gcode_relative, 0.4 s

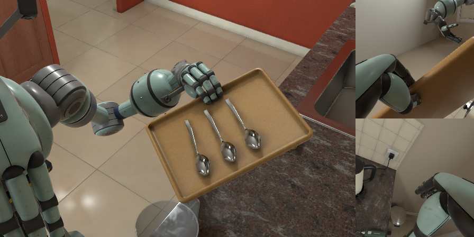R 392 -59 440, 0 -1 -100, 93 -36 1, 96, tips 15 -12 123, 21 106 124, 4 106 125, -13 107 122. L 351 391 248, 89 -46 -7, 12 36 -92, 0, tips 15 -41 122, 19 -56 123, 4 -55 122, -13 -57 121. Camera 661 -182 787, -42 61 -67, 82 58 2

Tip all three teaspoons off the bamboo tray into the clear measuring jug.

T2 G91 G1 X8.7 Y-22.5 Z11.0 A3.9 B-2.0 C-6.2 S0.0
